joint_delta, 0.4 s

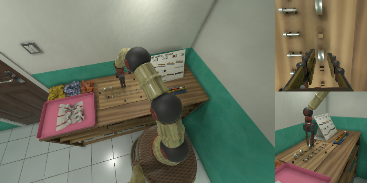R joints -14 36 29 73 0 42 -76, 676 166 61, 0 0 -100, 100 0 0, 32. Torso joints 255. Base. Camera 47 177 931, 50 -13 -86, -25 -97 0

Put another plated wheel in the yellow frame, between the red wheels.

R502500501501500497498500 B500500500
